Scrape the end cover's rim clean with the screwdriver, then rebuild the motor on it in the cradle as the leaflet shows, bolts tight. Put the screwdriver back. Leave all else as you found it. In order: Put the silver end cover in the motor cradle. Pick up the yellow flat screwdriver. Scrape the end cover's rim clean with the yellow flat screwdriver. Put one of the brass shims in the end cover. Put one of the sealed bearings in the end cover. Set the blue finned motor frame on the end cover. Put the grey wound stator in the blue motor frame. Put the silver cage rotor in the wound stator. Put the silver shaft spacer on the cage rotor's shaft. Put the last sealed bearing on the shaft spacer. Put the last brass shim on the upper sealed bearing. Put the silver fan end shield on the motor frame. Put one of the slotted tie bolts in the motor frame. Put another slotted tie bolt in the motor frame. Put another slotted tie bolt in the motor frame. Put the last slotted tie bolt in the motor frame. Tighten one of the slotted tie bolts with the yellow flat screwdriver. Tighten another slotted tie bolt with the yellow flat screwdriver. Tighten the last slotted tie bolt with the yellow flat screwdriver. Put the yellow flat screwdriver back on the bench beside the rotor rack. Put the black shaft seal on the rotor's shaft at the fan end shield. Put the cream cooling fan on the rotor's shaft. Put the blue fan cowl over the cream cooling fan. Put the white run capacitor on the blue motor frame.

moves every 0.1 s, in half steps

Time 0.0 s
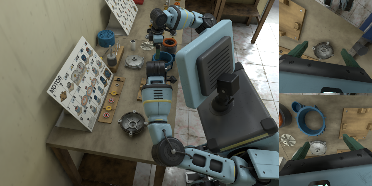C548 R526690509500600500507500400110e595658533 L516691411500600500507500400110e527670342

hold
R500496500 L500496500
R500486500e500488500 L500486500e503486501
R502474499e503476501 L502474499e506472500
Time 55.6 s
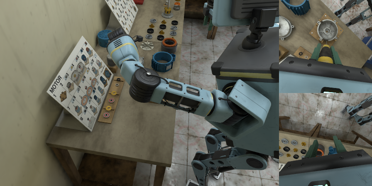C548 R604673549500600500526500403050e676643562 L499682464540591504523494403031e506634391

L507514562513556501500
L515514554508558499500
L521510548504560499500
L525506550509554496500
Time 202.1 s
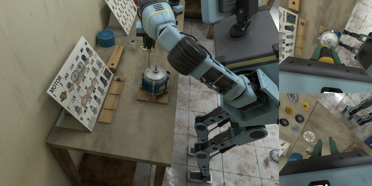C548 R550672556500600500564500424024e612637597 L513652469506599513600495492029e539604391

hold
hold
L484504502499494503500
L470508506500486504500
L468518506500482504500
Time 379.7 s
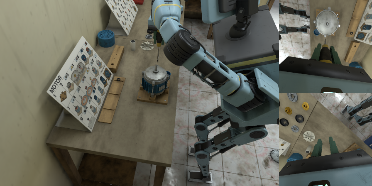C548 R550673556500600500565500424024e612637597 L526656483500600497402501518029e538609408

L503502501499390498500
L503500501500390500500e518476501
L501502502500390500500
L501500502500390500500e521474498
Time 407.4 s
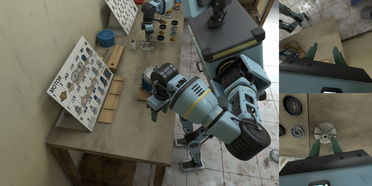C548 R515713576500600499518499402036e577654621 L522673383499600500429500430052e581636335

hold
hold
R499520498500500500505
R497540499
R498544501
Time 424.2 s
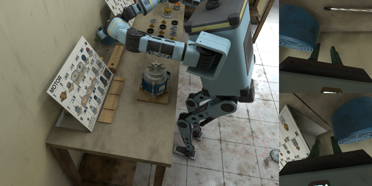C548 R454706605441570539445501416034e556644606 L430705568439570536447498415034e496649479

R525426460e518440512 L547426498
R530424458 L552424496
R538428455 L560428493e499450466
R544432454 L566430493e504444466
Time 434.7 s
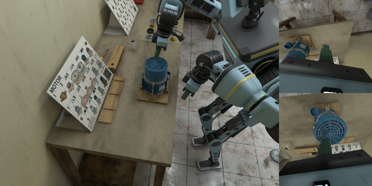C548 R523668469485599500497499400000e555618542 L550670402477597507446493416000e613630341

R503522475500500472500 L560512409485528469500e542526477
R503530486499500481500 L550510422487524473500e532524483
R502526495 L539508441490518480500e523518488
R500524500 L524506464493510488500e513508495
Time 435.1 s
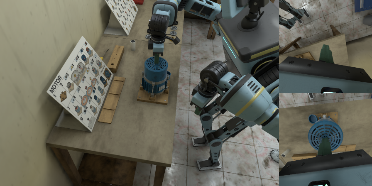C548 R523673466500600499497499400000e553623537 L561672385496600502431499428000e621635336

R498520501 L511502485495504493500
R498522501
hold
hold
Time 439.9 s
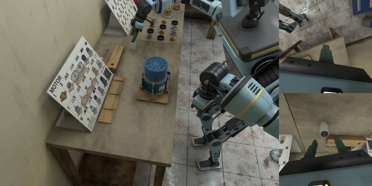C548 R490704566466594494518500402056e577646604 L562672383499600500430499429000e622635336

R497552503
R499558503
R498548501499500503500
R500528500
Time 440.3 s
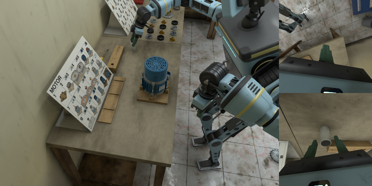C548 R489716567466594494517500402056e576650603 L562672383499600500430499429000e622635336

R500510500500500500500
R500500500
hold
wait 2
R500500500500500500460
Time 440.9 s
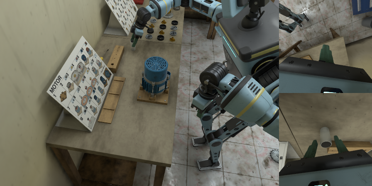C548 R489716567466594494518500402056e576651603 L562672383499600500430499429000e622635336

R500500500500500500460
R500500500500500500460
R500500500500500500460
hold
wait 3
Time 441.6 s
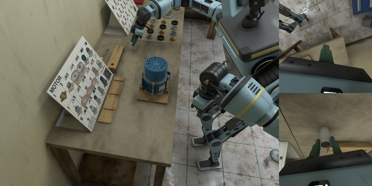C548 R489716567466594494518500402033e576651603 L562672383499600500430499429000e622635336

R501474497
R505448491500498500500
R519434471500492500500e509472505
R533434444500488500500e505470502
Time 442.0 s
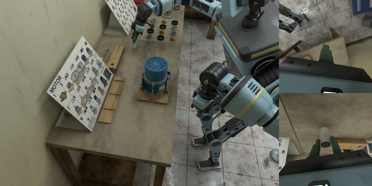C548 R491707564466594493520500402033e577647604 L562672383499600500430499429000e622635336

R545450419500488500500e502478499
R552470404500486500500e495482493
R556480398499486498500
R558480397499486498500
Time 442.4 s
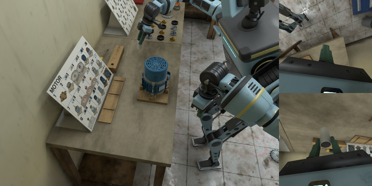C548 R502698544467594489530500405033e576643603 L562672383499600500430499429000e622635336

R558484397500486500500
R554480399500486500500e471478471
R555482400499486498500e471474464
R558482402499486498500e467480460
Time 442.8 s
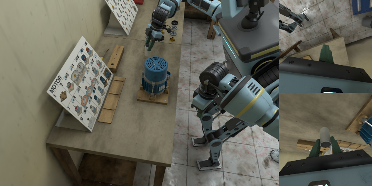C548 R515694522468594486540500408033e570639596 L562672383500600500430499429000e622635336

R557480400500486500500e463480450
R556480398498486501500e463476446
R556480398500486500500e462474438
R555480400500486500500e463474429
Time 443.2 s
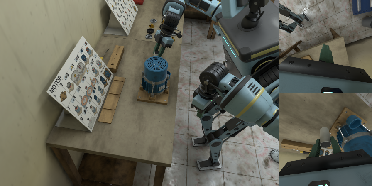C548 R528690500470594483549500413033e562634584 L562672383500600500430499429000e621635336

R554482403499488498500e467474427
R549482412497488499500e473476427
R539486431498490501500
R528492452500494500500
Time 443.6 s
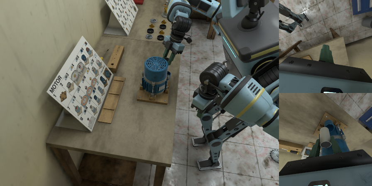C548 R538686481471594480556500417033e556629569 L562672383499600500430499429000e622635336

R516496476
hold
L500500500
hold
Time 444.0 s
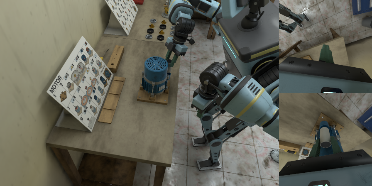C548 R541686478472594480557500418033e555628565 L562672383499600500430499429000e622635336

hold
R495516498
R491530495
R494532496
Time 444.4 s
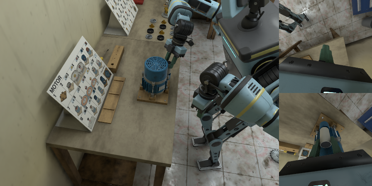C548 R540689477472594480557500418033e554630565 L562672383499600500430499429000e622635336

R497524499
R501516502500498500500
hold
hold
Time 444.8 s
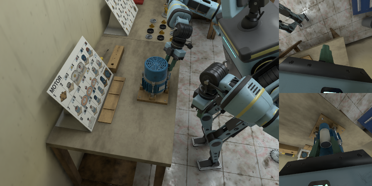C548 R539693477472594479558499419033e554632565 L562672383499600500430499429000e622635336

hold
R498514501
R498528501
R498528501e497508497
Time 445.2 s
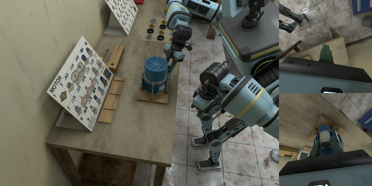C548 R539697477473594479558499419033e553634565 L562672383499600500430499429000e622635336

R499520503
R499510503
hold
hold
R498508501500502500522
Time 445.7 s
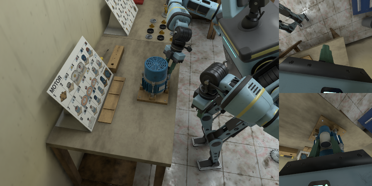C548 R539698477472594479558499419033e553634565 L562672383499600500430499429000e622635336

hold
hold
R500502500
R502496499
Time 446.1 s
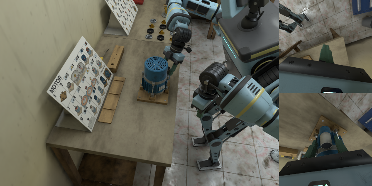C548 R539699477472594479557499418055e553635565 L562672383499600500430499429000e622635336

R502478499
R501458502502500499500
R506436510506500493500
R515424522509504486500
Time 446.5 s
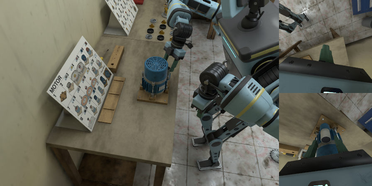C548 R540690478474595481557500418055e554630565 L562672383499600500430499429000e622635336

R529426546513506480500e523456519
R542438567517506474500
R543448571517506474500
R539456566514506477500
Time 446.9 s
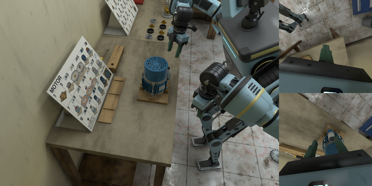C548 R548676491490599493553499415055e559623571 L562672383499600500430499429000e622635336

R532466552512504482500
R524478538509502486500
R512490519
hold
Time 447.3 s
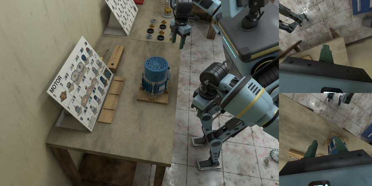C548 R553670499500600499552499414055e562622576 L562672383499600500430499429000e622635336

R500500500
hold
hold
L500500500500500500540
R500500500 L500500500500500500540
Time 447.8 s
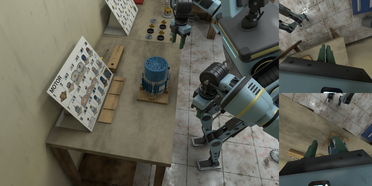C548 R553670499500600500552500414055e562622576 L562672383499600500430499429011e622635336

L500500500500500500540
L500500500500500500540
L500500500500500500537
hold
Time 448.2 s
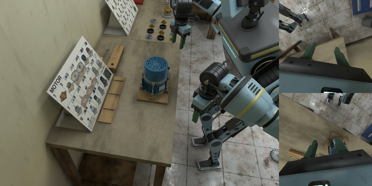C548 R553670499500600500552500414055e562621576 L562672383499600500430499429069e622635336

hold
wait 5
L503500501
hold
hold
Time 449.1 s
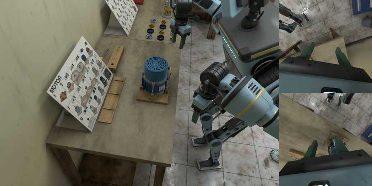C548 R553670499500600500552500414055e562622576 L563672383499600500430499429070e622635336

hold
hold
hold
hold
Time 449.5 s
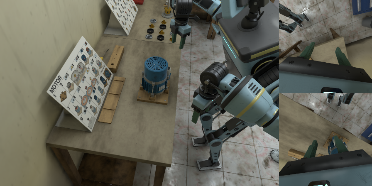C548 R553670499500600500552500414055e562622576 L563672383499600500430499429070e622635336

hold
hold
hold
hold
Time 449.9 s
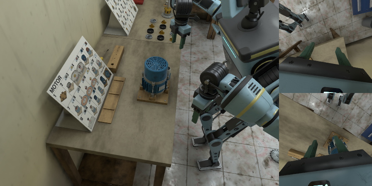C548 R553670499500600500552500414055e562622576 L563672383499600500430499429070e622635336

done
